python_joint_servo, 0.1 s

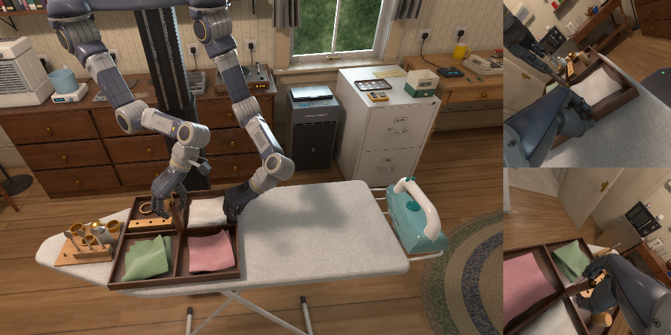R joints -44 45 -2 50 -35 -103 100, 501 54 1000, -1 0 -100, 51 -86 0, 38, tips 14 20 125, 23 73 126, 7 73 125, -10 40 66, -21 39 59. L joints 41 28 -32 58 57 -95 -107, 446 233 906, 0 -14 -99, 1 99 -14, 1, tips 16 -39 124, 22 -54 126, 4 -55 126, -13 -56 122, -27 -50 108. Torso joints 771. Base. Camera 1123 263 1649, -77 3 -64, 8 100 -5
right.servo_j([-0.771, 0.786, -0.043, 0.865, -0.603, -1.798, 1.738])
right.gripper.move(0.038)
right.move_thumb(0.014, 0.020, 0.125)
right.move_index(0.023, 0.073, 0.126)
right.move_middle(0.007, 0.073, 0.125)
right.move_ring(-0.010, 0.040, 0.066)
right.move_little(-0.021, 0.039, 0.059)
left.servo_j([0.719, 0.489, -0.553, 1.004, 1.003, -1.654, -1.860])
left.gripper.move(0.001)
left.move_thumb(0.016, -0.039, 0.124)
left.move_index(0.022, -0.054, 0.126)
left.move_middle(0.004, -0.055, 0.126)
left.move_ring(-0.013, -0.056, 0.122)
left.move_little(-0.027, -0.050, 0.108)
torso.move(0.771)
base.move(0.000, 0.000, 0.000)

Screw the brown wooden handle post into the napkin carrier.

right.servo_j([-0.713, 0.633, -0.123, 1.110, -0.572, -1.657, 1.396])
right.move_thumb(0.015, 0.020, 0.125)
left.servo_j([0.719, 0.489, -0.552, 1.004, 1.004, -1.653, -1.860])
left.gripper.move(0.000)
left.move_thumb(0.018, -0.058, 0.116)
left.move_index(0.020, -0.042, 0.121)
left.move_middle(0.004, -0.052, 0.124)
left.move_ring(-0.013, -0.051, 0.120)
left.move_little(-0.027, -0.051, 0.108)
